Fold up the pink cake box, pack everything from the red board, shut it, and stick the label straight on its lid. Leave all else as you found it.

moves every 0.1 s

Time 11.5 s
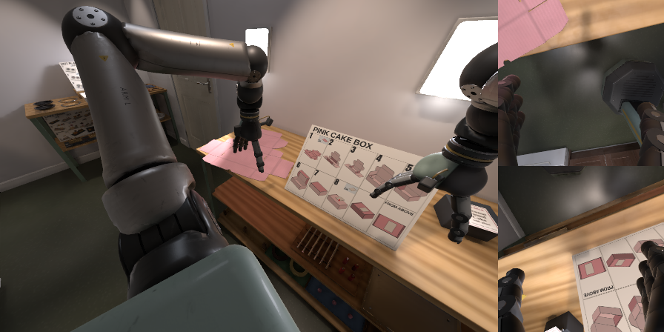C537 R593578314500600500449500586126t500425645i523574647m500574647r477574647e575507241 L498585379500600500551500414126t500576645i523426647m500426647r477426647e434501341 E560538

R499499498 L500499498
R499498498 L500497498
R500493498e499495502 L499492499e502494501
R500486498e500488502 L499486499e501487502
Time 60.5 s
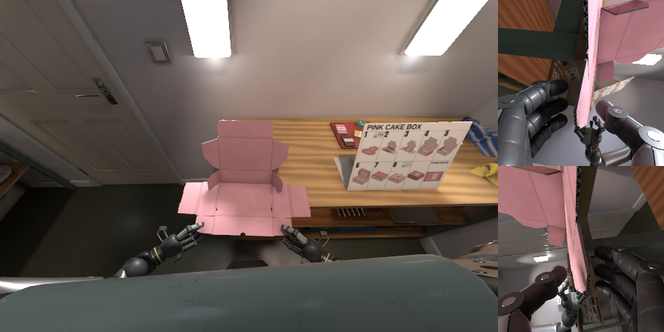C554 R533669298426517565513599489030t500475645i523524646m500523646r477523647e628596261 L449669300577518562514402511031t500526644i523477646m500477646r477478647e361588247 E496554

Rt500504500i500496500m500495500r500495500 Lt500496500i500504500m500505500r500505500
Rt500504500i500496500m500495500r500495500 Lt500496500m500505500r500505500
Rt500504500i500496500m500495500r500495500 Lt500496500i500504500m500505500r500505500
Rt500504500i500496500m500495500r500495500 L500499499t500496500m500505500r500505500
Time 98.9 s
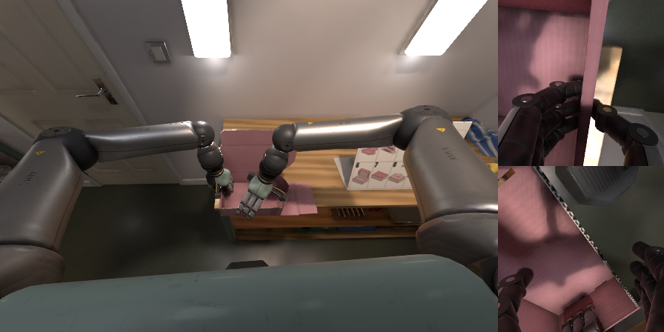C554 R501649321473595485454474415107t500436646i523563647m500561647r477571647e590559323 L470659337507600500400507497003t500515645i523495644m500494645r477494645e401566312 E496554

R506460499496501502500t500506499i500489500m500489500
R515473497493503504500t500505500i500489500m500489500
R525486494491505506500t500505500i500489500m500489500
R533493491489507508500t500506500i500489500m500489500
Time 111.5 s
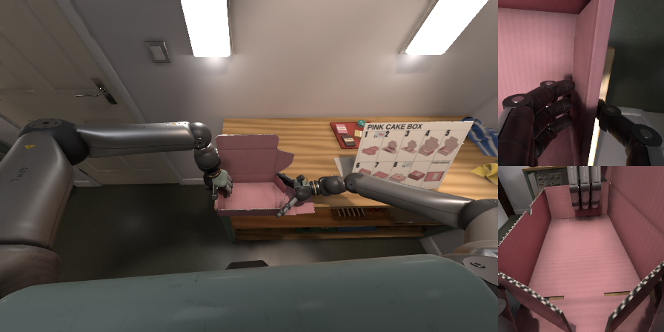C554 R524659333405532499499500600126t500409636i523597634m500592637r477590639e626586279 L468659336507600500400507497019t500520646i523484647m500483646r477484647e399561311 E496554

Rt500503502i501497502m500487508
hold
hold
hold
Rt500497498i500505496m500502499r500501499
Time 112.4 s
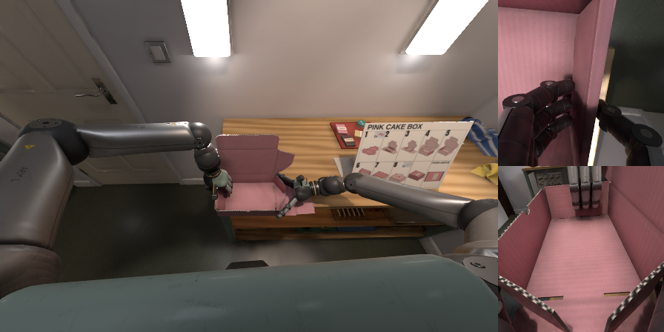C554 R524660332405533499499500600126t500405633i523601631m500593636r477591638e626586279 L468659336507600500400507497019t500520646i523485647m500483646r477484647e399561311 E496554

Rt500502501i500503497m500494503
Rt500506504m500497501
Rt500508506m500499501
Ri500502498m500497503
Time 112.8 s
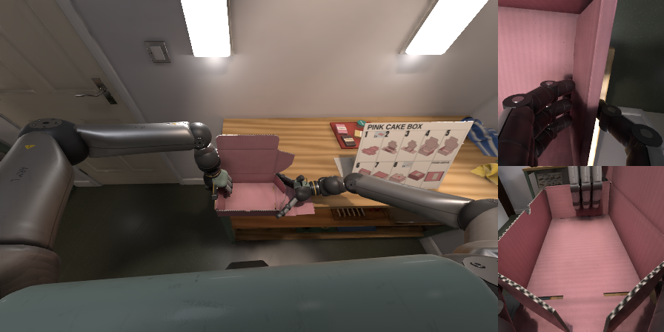C554 R524660332405532499499500600126t500408635i523602630m500592637r477591638e626586279 L468659336507600500400507497019t500520646i523485647m500483646r477484647e399561311 E496554

Rt500505504i500499500m500493505
Ri500499501m500493505
Rm500493505
hold
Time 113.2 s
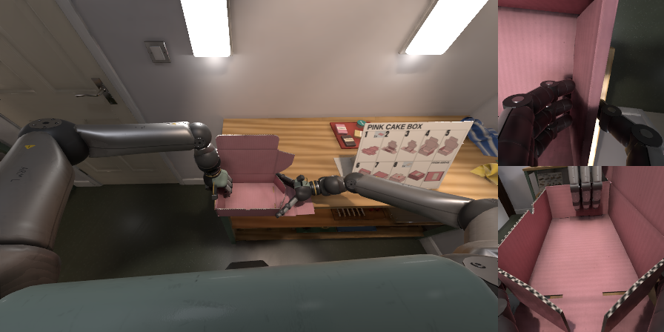C554 R524660332405533499499500600126t500410636i523600631m500591638r477591638e626586279 L468659336507600500400507497020t500520646i523485647m500483646r477484647e399561311 E496554

Rm500500499 L500500499500500499500t500493498m500501500r500501499
Rm500503497 L498499499500500496500t500483493i500506498m500507498r500506497
Rm500505496 L497499500500500492500t500472486i500512495m500513495r500512495
Ri500501499m500501498 L496499500500500490500t500466481i500516493m500516494r500517493
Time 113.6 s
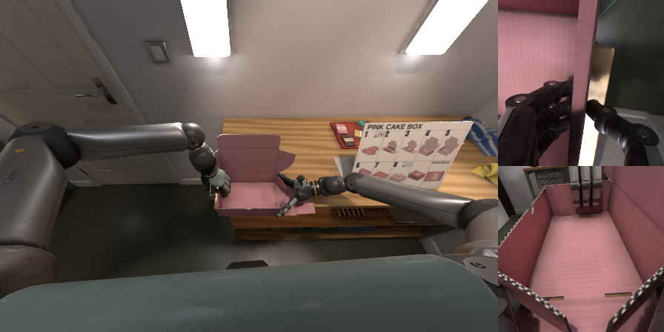C554 R525660332405533499499500600126t500410637i523602629m500595635r477591638e626586279 L467659336514599500401514497004t500511642i523490645m500489644r477489645e395562309 E496554

Ri500499501m500497502 L497498500500501490500t500473484
Rt500502501m500496503r500499501 L498498499500501490500i500513494m500512495r500514494
L497498499501501490500t500476486m500513495
L497498500501501490500i500514494
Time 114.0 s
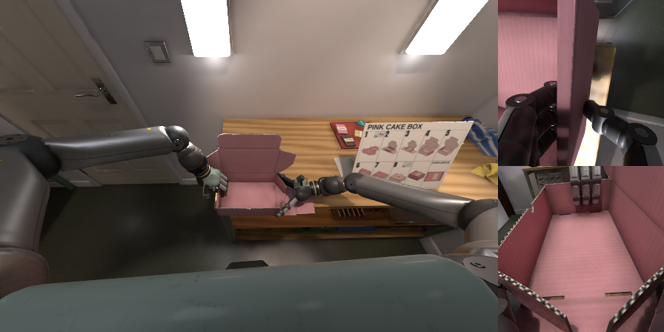C554 R524660332405532499499500600126t500411637i523602630m500594636r477591638e626586279 L466658336527596501404527499003t500510642i523489645m500489645r477489645e386564303 E496554

Ri500499501m500496504 L496498501500500491500
Ri500499500m500493505 L497498500500500494500
Ri500501500m500490507
Ri500502498m500489507 Lt500478487i500515493m500515493r500516493
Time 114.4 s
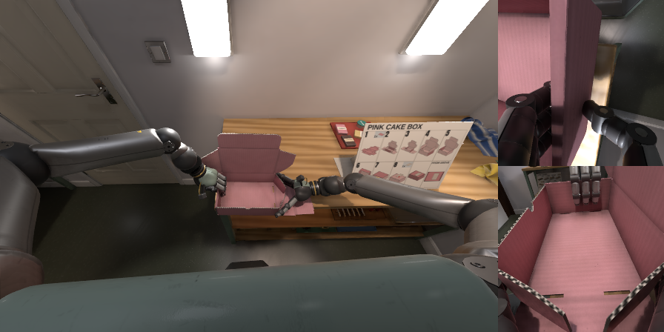C554 R524660332405533499499500600126t500411637i523601630m500593637r477590638e626586279 L465658337534594500406534499003t500509642i523489646m500488645r477488645e382565299 E496554

Rm500491506
Rm500494503
hold
hold
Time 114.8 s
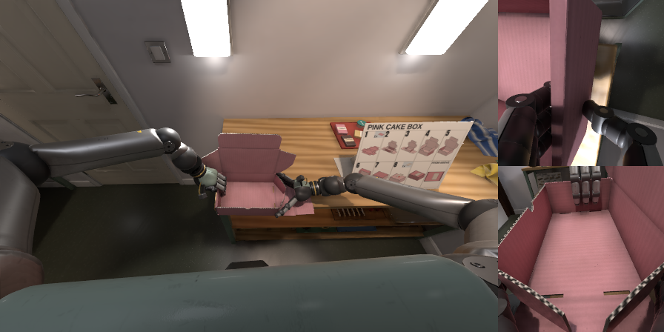C554 R524660332405533499499500600126t500411637i523604628m500592637r477590638e626586279 L465658337534594500406534499003t500509642i523489646m500488645r477488646e382565299 E496554

L501501500500500504500
L501502500500500508500
L502503500500500509500t500478489
L502504500500500510500
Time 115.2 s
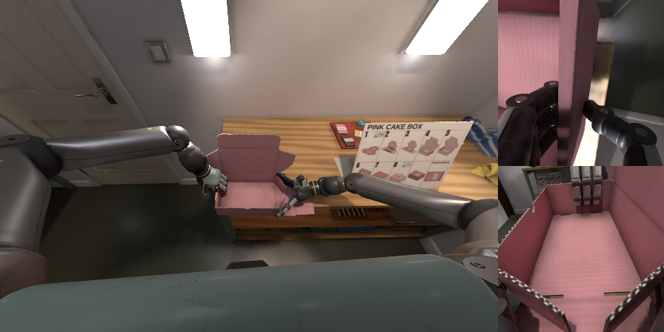C554 R524660332405533499499500600126t500411637i523604628m500592637r477590638e626586279 L466659337523597500403523499003t500510642i523489645m500489645r477489645e386564303 E496554

L502504499500500510500
L502503500500500510500
L501505500500500510500
L501507500500500510500
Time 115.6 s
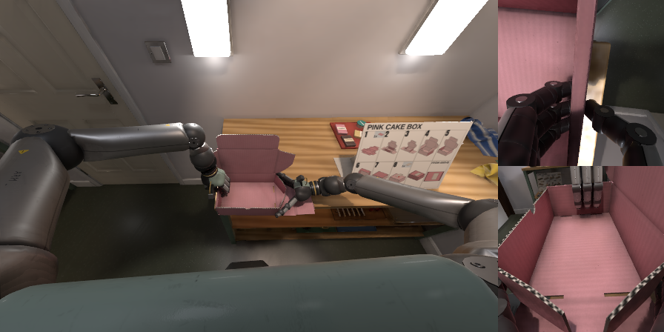C554 R524660333405533499499500600126t500411637i523604628m500592637r477590638e626586280 L466660338509600500400509499003t500511643i523490645m500490644r477490645e396563310 E496554

Rm500498502 L501507500500500506500t500476486m500513494r500514494
Rm500497503r500501500 Lt500474484m500511495r500513494
Rm500495504r500501499 L499506500
Rm500492506
